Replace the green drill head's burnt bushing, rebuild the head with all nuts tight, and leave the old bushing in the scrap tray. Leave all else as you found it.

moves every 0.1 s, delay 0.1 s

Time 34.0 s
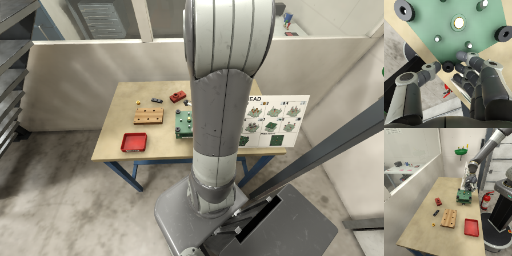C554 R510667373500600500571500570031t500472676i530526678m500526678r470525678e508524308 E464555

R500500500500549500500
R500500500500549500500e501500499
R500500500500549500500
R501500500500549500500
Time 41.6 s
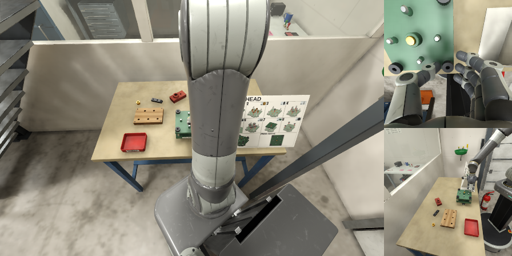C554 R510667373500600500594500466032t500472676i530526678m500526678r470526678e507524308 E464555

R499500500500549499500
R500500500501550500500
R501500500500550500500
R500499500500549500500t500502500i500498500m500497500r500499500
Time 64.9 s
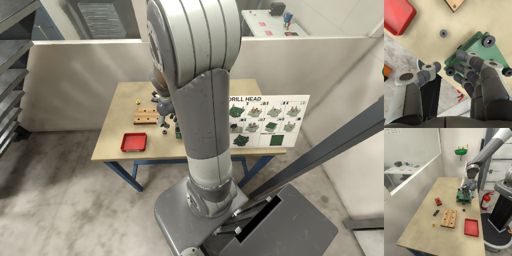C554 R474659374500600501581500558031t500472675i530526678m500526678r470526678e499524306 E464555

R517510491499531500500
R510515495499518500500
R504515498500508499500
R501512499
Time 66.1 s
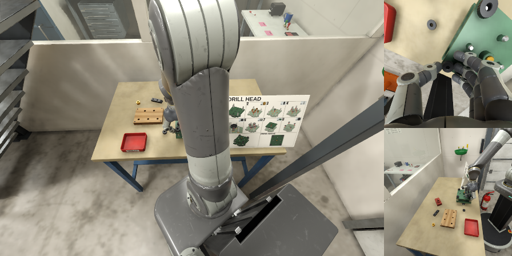C554 R479667372500600500570500572025t500475676i530520678m500523678r470521678e499525309 E464555

R500500500500450500500t500518493i500493497m500489496r500493497
R501500500500451500500i500493497
R501500501500451500500t500517494m500488497r500495499
R501499502500451500500i500497499m500487496
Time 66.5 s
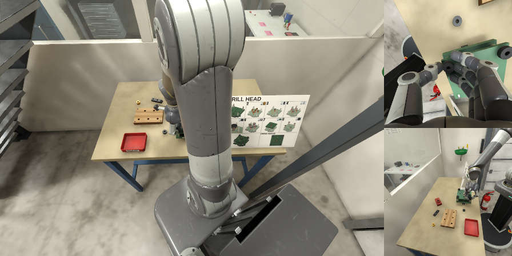C554 R479667371500600500510500599022t500478675i530513675m500523678r470514675e501524309 E464555

R501499502500450501500r500498500
R500500502500450501500i500498500m500486496r500498500
R500500503500451500500
R500500503500451500500t500514494
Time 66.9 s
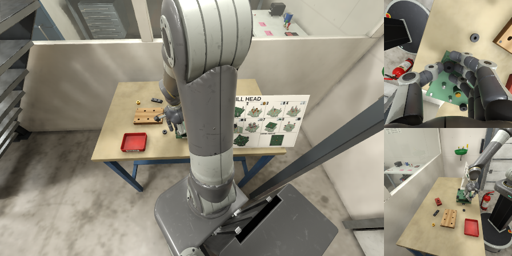C554 R479667371500600500439500579022t500478675i530511675m500524678r470512675e502524310 E464555

R499500502500451500500t500514495i500501500r500501500
R499500502500450500500t500512496i500502501m500487497
R499500502500450500500t500511496m500488497r500502501
R498500502500451500500
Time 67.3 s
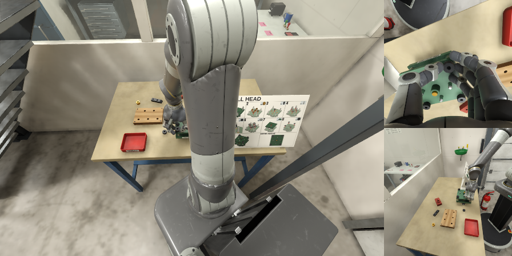C554 R479667371500600500401500515022t500478675i530512675m500523678r470513675e504524310 E464555

R498500501500451500500t500511496
R499500501500450500500t500510496i500501500r500501500e507500504
R498500501500450500500t500510497m500489497r500501500
R498500501500451500500t500509497i500502500r500502500
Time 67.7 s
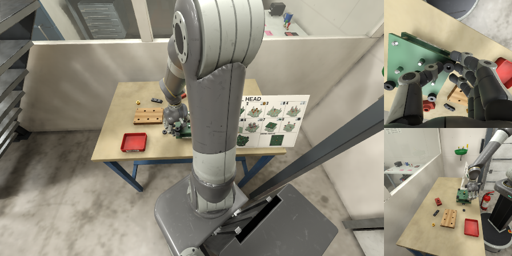C554 R479667372500600500418499442022t500478675i530513676m500523678r470514676e507525312 E464555

R498500500500451500500i500501500r500501500
R499501500500451500500t500511496
R499501500500462500500t500506498i500499500m500494498r500499500
R499500499500482500500t500499500m500499500
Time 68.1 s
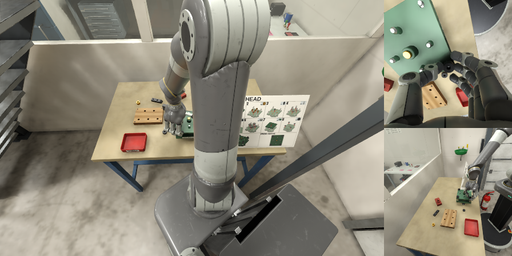C554 R479667372500600500476500403023t500478675i530514676m500524679r470515676e508525313 E464555

Rt500498500i500501500m500501500r500501500
Rt500497500i500503500m500503500r500503500
R499501500t500497500i500505500m500504500r500505500
hold
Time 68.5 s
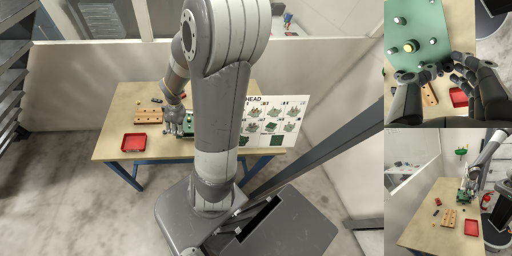C554 R479667372500600499477499403029t500474675i530516676m500526679r470517676e508525313 E464555

Rt500498500m500501500
R500500500501512500500t500498500
R500500500500532500500
R500500500500545500500i500503501r500502501
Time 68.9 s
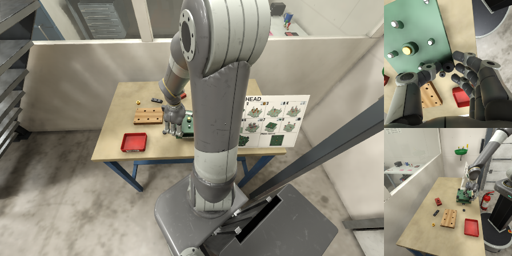C554 R479667372500600500448500415032t500472675i530518676m500527679r470520676e508525312 E464555

R500500500500548500500i500505501r500504501
R500500500500549500500i500506501r500505501
R500500500500550500500i500504501
R500500500500549500500i500503501m500499499r500502501
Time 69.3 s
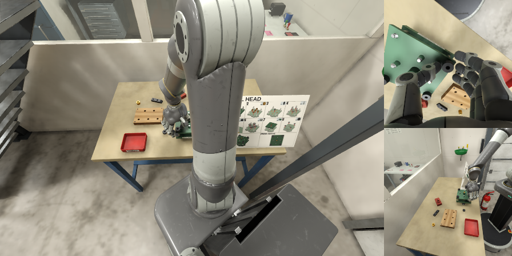C554 R479667372500600500406500465032t500472675i530523677m500527679r470524677e506525311 E464555

R500500500500549500500
R500499500500549500500m500499500
R500499500500549500500
R501500500500549500500r500501500
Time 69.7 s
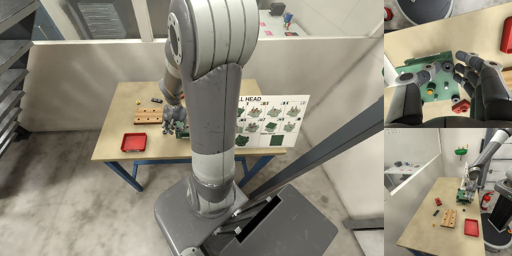C554 R479667372500600500412500548031t500472675i530525677m500526678r470525678e504525311 E464555

R500500500500550500500i500501500
R500500500500549500500
R500500500500549500500
R500500500500550500500
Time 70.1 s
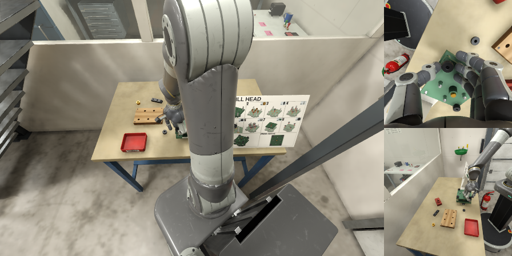C554 R479667372500600500461500592031t500472675i530525678m500526678r470526678e502525310 E464555

R500500500500549500500
R500500500500549500500
R500500500500549500500
R500500500500549500500
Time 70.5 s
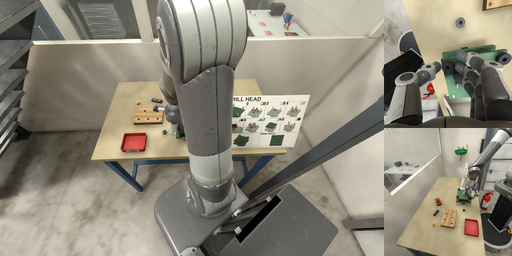C554 R479667372500600500544500590031t500472675i530526678m500526678r470526678e500525309 E464555

R500500500500549500500
R500500500500549500500
R500500500500550500500
R500500500500550500500
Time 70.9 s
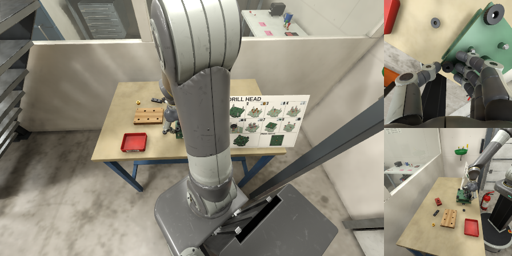C554 R479667372500600500594500534031t500472675i530526678m500526678r470526678e499525309 E464555

R500500500500549500500
R500500500500549499500
R500500500500549499500
R500500500500549500500
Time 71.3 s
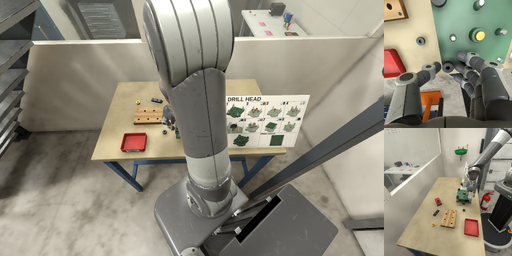C554 R479667372500600500592500460031t500472675i530526678m500526678r470526678e496525308 E464555

R500500499500549500500
R500500500500549500500t500502500i500498500m500496499r500497500
R500500500500550500500t500504500i500496500m500494499r500496500
R500500500500550500500m500494500
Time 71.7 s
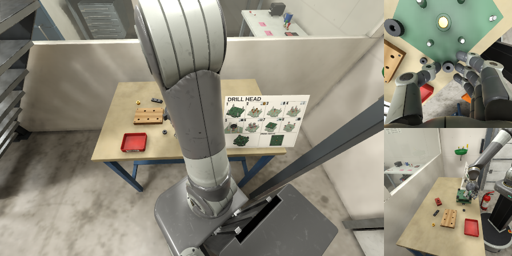C554 R479667372500600500538500408026t500474675i530523678m500524678r470523678e494525307 E464555

R500500500500534499500t500504500i500496500m500501500r500496500
R500500500500511500500t500500501i500501500m500499499r500501500
R500500500500485500500t500504499i500499500m500497499r500499500
R500500500500463500500t500508497i500498499m500493498r500497499
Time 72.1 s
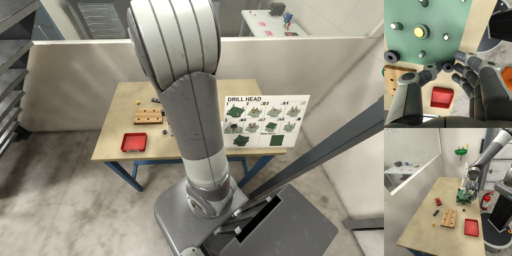C554 R479667372500600500529500404025t500475676i530522678m500524678r470522678e493525307 E464555

R500500500500452500500t500510496i500496498m500493498r500495498
R500500500500450500500i500497499
R500500500500450500500t500510497i500497499m500492498r500497499
R501500500500450500500t500509497i500498500
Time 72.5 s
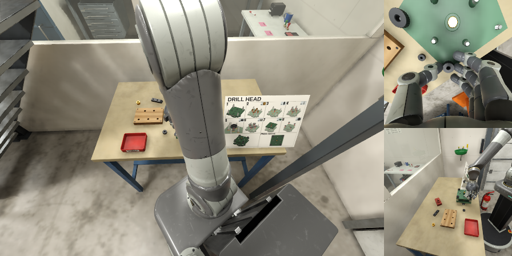C554 R479667372500600500591499458023t500477675i530518676m500523678r470517676e495525308 E464555

R501499500500451500500
R501500500500451501500m500491498r500499500
R501500500500450501500i500499500
R501500500500451500500
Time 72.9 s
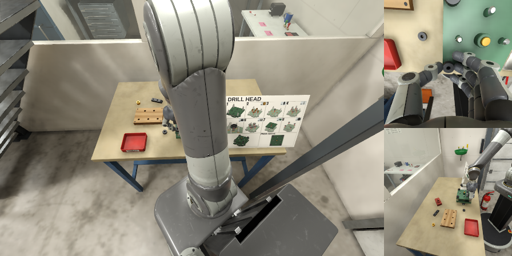C554 R478667372500600500595500532023t500477675i530517676m500523678r470516676e498525308 E464555

R501500501500451500500t500509497
R501500501500450500500
R501500501500451501500
R501500501500451501500
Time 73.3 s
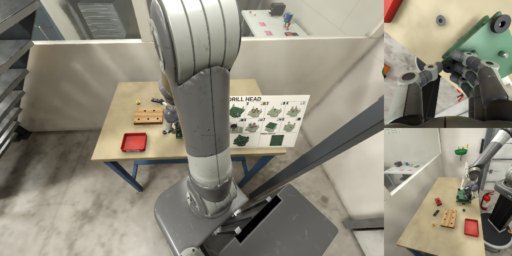C554 R479667372500600500555500584023t500477675i530517676m500523678r470516676e500525309 E464555

R501500501500451500500
R500500501500450500500
R500500502500450500500
R500500502500451500500
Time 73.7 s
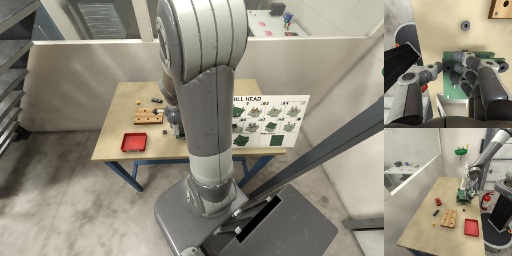C554 R479667371500600500472500596023t500477675i530517676m500523678r470516676e501524310 E464555

R500500502500451500500
R500500502500451500500
R500500501500451500500
R500500501500450500500
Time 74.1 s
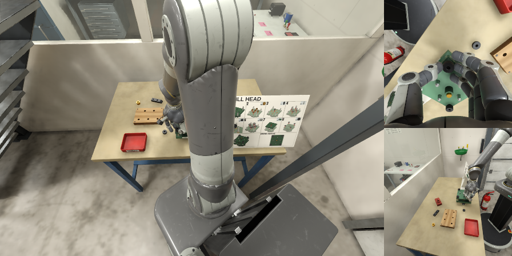C554 R479667371500600500414500551023t500477675i530517676m500523678r470516676e503524310 E464555

R499500501500450500500
R499500501500451500500
R499500501500451500500
R499500501500450500500e507501505
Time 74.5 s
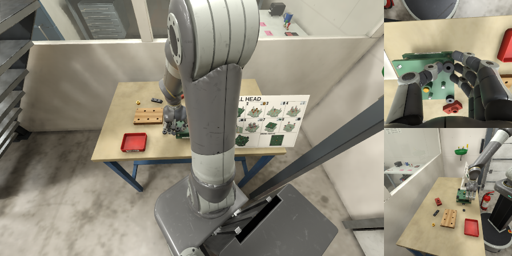C554 R479667372500600500401500486023t500477675i530517676m500523678r470516676e505524311 E464555

R499500501500450500500
R499500501500451500500t500510497r500499500
R499500500500451500500
R499500500500451500500
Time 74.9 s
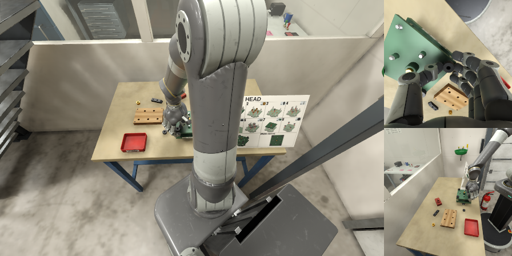C554 R479667372500600500445500416023t500477675i530517676m500523678r470515676e507525312 E464555

R499501500500454500500t500507498m500493498
R499501500500471500500t500502499m500497499
Rt500499500i500501500m500501500r500501500
Rt500497500i500502500m500502500r500503500
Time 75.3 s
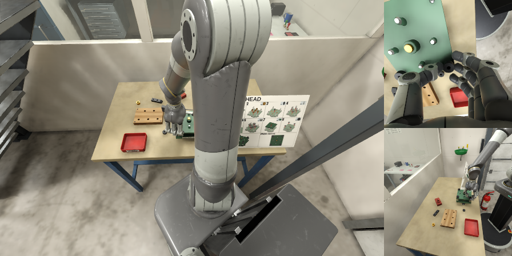C554 R479667372500600500478500403024t500477675i530517676m500524678r470515676e509525313 E464555

Rt500496500i500504500m500503500r500505500
R500500499t500497500r500504500
Rm500501500
Ri500504501r500504501
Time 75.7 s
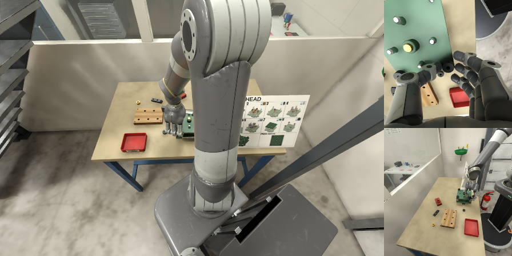C554 R479667372500600500477500403030t500473675i530520676m500527678r470519676e509525313 E464555

Rt500499500i500504501r500505501
R500500500500511500500i500505502r500505502
R500500500500531500500r500504501
R500500500500545500500
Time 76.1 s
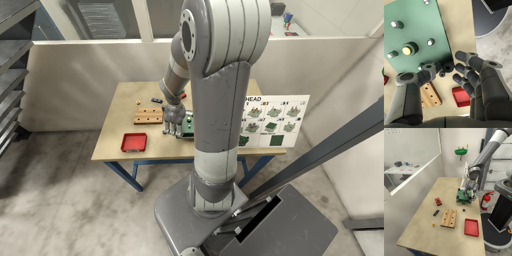C554 R479667372500600500448500414031t500472675i530525678m500527678r470525678e508525312 E464555

R500500500500549500500
R500500500500550499500
R500500500500550499500
R500500500500549500500m500499500
